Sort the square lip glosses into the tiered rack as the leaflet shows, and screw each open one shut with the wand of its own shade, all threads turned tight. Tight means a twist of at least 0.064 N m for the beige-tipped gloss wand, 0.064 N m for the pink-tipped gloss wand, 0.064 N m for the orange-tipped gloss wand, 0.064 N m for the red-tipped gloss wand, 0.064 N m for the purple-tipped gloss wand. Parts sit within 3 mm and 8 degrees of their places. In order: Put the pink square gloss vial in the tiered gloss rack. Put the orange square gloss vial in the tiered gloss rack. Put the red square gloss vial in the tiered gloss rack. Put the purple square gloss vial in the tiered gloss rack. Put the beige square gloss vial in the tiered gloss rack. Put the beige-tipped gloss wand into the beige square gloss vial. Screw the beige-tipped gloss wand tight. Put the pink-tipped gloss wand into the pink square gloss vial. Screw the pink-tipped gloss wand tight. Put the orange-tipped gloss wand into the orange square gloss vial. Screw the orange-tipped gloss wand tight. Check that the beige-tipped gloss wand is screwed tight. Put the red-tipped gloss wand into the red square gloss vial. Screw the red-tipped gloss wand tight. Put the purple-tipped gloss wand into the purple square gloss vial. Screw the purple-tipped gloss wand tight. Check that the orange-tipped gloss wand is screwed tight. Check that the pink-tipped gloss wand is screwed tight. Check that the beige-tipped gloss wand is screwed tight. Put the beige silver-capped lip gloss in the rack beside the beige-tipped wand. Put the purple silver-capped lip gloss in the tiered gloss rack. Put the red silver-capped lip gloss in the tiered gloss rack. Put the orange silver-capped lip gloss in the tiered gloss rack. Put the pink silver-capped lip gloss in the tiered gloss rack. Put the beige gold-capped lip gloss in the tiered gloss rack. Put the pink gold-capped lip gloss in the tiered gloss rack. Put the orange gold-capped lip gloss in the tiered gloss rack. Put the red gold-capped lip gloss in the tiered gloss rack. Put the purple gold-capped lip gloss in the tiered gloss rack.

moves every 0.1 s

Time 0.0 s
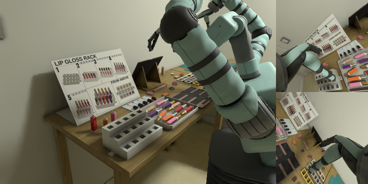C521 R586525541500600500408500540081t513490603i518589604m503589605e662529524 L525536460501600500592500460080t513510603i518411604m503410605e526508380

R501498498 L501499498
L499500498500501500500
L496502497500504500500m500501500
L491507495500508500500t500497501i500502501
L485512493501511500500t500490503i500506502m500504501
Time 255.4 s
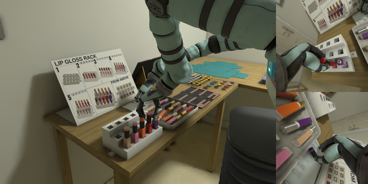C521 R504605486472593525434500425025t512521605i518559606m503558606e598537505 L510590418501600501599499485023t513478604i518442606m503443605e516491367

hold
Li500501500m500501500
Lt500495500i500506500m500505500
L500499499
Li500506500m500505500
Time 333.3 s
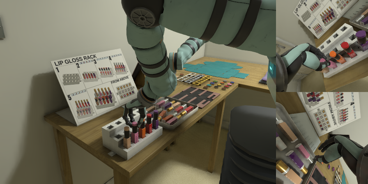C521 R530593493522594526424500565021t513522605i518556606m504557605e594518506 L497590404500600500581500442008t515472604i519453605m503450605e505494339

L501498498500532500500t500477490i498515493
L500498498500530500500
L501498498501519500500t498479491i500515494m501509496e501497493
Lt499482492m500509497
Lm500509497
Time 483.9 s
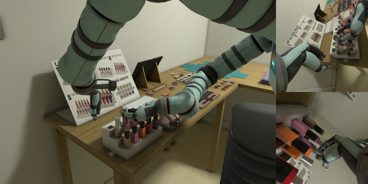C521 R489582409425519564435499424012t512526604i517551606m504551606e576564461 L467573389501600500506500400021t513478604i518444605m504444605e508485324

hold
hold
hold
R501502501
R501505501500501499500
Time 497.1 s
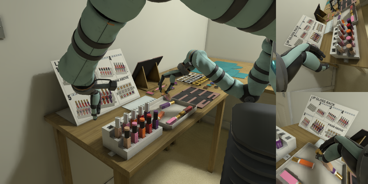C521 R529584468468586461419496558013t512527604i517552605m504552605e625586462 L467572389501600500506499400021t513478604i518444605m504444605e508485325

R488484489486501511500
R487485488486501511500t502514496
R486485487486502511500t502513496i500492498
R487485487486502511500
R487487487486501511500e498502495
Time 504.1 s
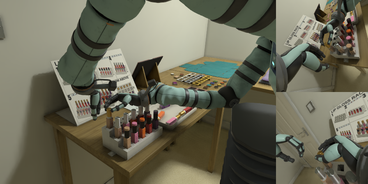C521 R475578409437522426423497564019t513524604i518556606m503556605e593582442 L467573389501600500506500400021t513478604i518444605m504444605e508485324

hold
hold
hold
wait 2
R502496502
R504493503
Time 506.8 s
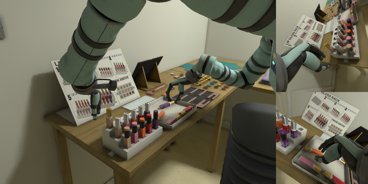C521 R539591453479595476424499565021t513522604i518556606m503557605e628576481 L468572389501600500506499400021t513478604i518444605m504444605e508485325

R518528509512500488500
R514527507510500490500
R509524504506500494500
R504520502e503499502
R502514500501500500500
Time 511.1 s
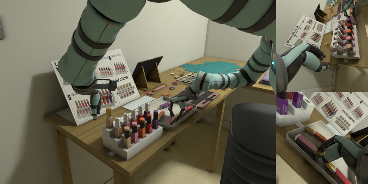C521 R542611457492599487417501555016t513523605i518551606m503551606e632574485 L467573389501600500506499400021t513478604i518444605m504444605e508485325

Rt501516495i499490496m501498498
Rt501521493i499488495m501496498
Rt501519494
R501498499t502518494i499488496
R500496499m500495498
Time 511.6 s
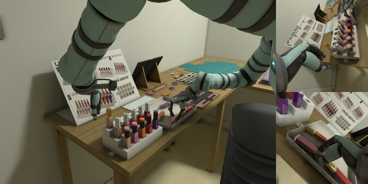C521 R543611456492599487417501555012t512526604i518550605m504552605e632574485 L467572389501600500506499400021t513478604i518444605m504444605e508485325

R500493500e497497503
R501490500
R501487500
R500486500
R498486499503498501500
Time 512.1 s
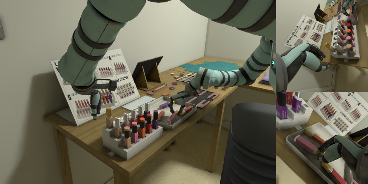C521 R542606457492599487417501555012t512526604i518550606m504552605e631573486 L468572389501600500506499400021t513478604i518444605m504444605e508485325

R496486499508494501500
R495487500512492501500
R494486500514490502500
R493486500515490502500
R493486501515490502500
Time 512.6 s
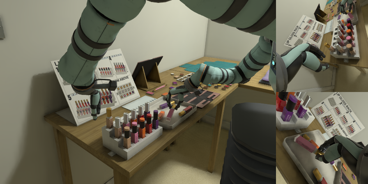C521 R539599457490599508409487540012t512526604i518550606m504552605e625571488 L467573389501600499506499400021t513478604i518444605m504444605e508485325

R493486499514489502500e486491508
R492486498514490502500
R490486498515490502500
R490486497515489502500
R491486497515489502500
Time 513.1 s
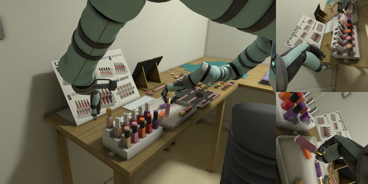C521 R533592457482593534404476516012t512526604i518550606m504552605e618567491 L467573389501600499506499400021t513478604i518444605m504444605e508485325

R491486497514490502500
R491486497514490502500e485488506
R491486497515490502500
R490487496515490502500
R489487494514489502500
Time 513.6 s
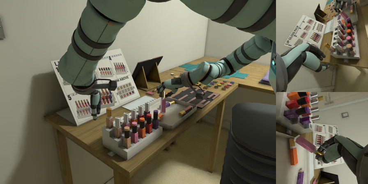C521 R527585456470579554405472489012t512526604i518550606m504552605e610562493 L467573389501600500506499400021t513478604i518444605m504444605e508485325

R490487494514489502500
R490488495515490502500
R490488495515490502500e485485505
R490488495514489502500
R490489495514489502500
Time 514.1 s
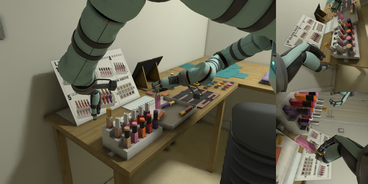C521 R520578454455560566411476462012t512526604i518550606m504552605e602554496 L467572389501600500506499400021t513478604i518444605m504444605e508485325

R490490495515490502500
R491491495515490502500
R492493494514489502500t504517494
R493494494514489502500
R492494494515490502500e488483503
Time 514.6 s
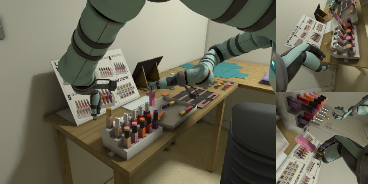C521 R514574451439538570422487439012t513526604i518551606m504551605e597547498 L467573389501600500506499400021t513478604i518444605m504444605e508485324

R492494494515490502500
R492494495514490502500
R494495496511492501500
R497496497507494501500
R498497498504497501500t501517494i500487495
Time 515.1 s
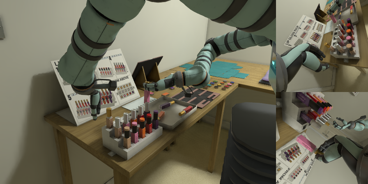C521 R510571448427520566433500426012t514526604i518551606m504551605e592540499 L467573389501600500506499400021t513478604i518444605m504444605e508485324

R500498499502499500500
hold
hold
R498498496500499500500
R493498492499498500500
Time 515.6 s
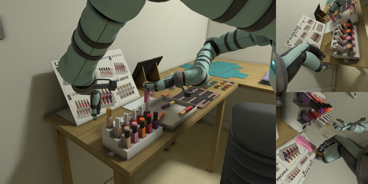C521 R509571447426519565434502425012t514526604i519550606m504551605e592540498 L467572389501600500506499400021t513478604i518444605m504444605e508485324

R487497485499497500500
R482497477499496501500e478500486
R479497472
R478497471500499500500
R477498470
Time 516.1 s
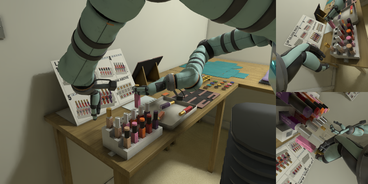C521 R498570435423519562437500422012t514526604i519550606m504551605e580542489 L467573389501600499506499400021t513478604i518444605m504444605e508485324

R478499470e475503472
R478499470
R478499470
R480499473
R484500477
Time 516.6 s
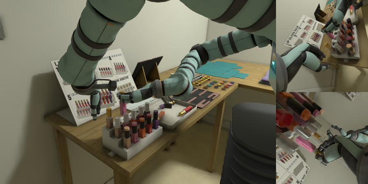C521 R485571419423519562437501422012t513526604i519550606m504551605e568544473 L467573389501600500506500400021t513478604i518444605m504444605e508485324

R491504487e490499485
R498507497
R501505501
R502502501
R502500500
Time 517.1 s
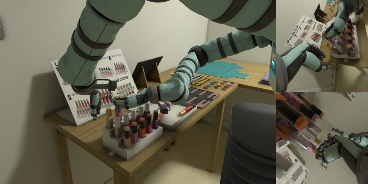C521 R482574415423519561438501422012t513526604i519550606m504551605e566545469 L467573389501600500506500400021t513478604i518444605m504444605e508485324

hold
hold
R500499501498503502500
R500499501497506503500
hold
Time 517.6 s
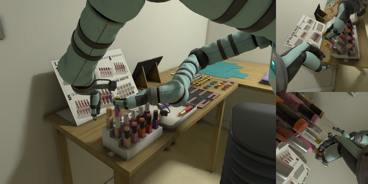C521 R482574415426519565434497425012t513526604i519550606m504551605e566548467 L467573389501600500506500400021t513478604i518444605m504444605e508485324

R501499500
R501500501
R501502501
R501503500
R501503500
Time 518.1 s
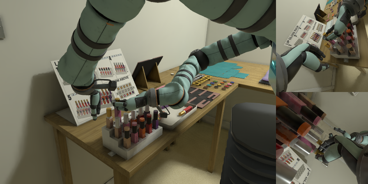C521 R482576416426519565434497425012t514526604i519550606m504551605e567549466 L467573389501600500506500400021t513478604i518444605m504444605e508485324

hold
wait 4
R502498501
hold
hold
R502501501
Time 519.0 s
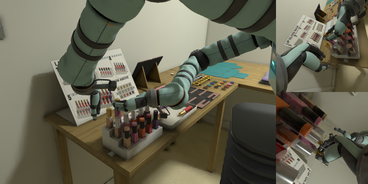C521 R482576416426519565434497425012t514526604i519550606m504551605e567549466 L467573389501600500506500400021t513478604i518444605m504444605e508485324

R502504501
R502506501
R502506501
R501503500
R501501500
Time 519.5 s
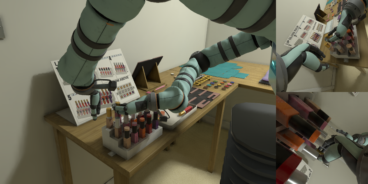C521 R482580416426519565434497425012t514526604i519550606m504551605e567550466 L467573389501600500506500400021t513478604i518444605m504444605e508485324

R502500500
hold
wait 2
Rt500509498i499493498m500498499
Rt499500500i500499500m500499500
Rt500499500i500501500m500501500
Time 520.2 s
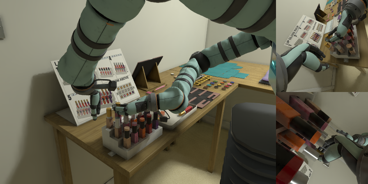C521 R482580416426519565434497425014t514525605i519551606m504552605e567551466 L467573389501600500506500400021t513478604i518444605m504444605e508485324

Rt500499500i500502500m500502500
Rt500499500i500502500m500503500
Rt500498500i500503500m500503500
Rt500496500i500506499m500504500
Rt499498500i499505499
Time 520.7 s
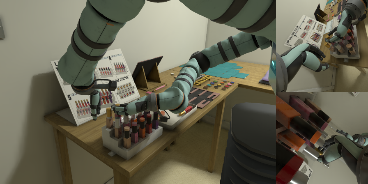C521 R482580416426519565434497425021t514522605i519555606m504556605e567551466 L467573389501600500506500400021t513478604i518444605m504444605e508485324

Ri499503500
hold
hold
hold
R501496500
R501493500
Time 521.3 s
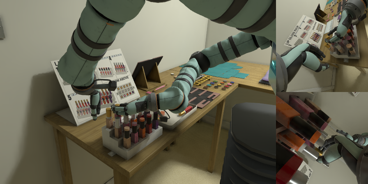C521 R482580416426519565434497425024t513521605i518558606m504557605e567550466 L467573389501600500506500400021t513478604i518444605m504444605e508485324

R502488500
R504483500e497492504
R506482502
R509483506498502500500i499499500
R517486515494505500500
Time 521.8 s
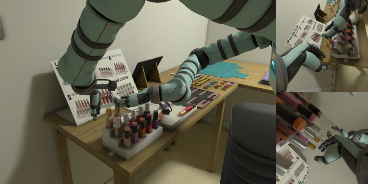C521 R484572417427520565433496426024t513521605i518558606m504557605e567548469 L467573389501600500506500400021t513478604i518444605m504444605e508485324

R526490525490508499500
R530491530488510498500e523511522
R530491531488510499500
R530491531489510499500
R529493531489510498500e526511518
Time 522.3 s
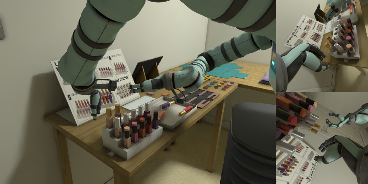C521 R500568432439537570422484440024t513521605i517557606m504557605e581554480 L467573389501600500506500400021t513478604i518444605m504444605e508485324

R524497525488511498500
R518502518487512498500
R512505512487512498500
R509507508486512498500
R508508508486512498500e508515490
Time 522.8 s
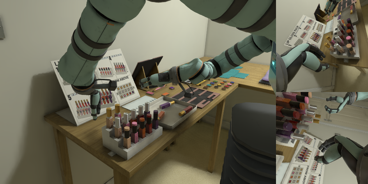C521 R509570442456557569410475463024t513521605i517557606m504557605e590563481 L467573389501600500506500400021t513478604i518444605m504444605e508485324

R508508508487512498500
R508508508487512498500
R508508508486512498500
R508508509486511498500
R509507509487511498500
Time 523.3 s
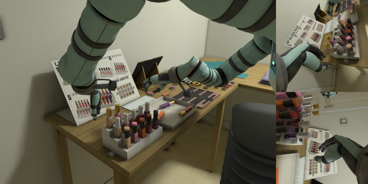C521 R514576446473576559404473491024t513521605i517557606m504557605e596572475 L467573389501600500506500400021t513478604i518444605m504444605e508485324

R509507509487511498500
R508509508487511498500e507510490
R507510507487512498500
R506511506486512498500
R504513504486511498500
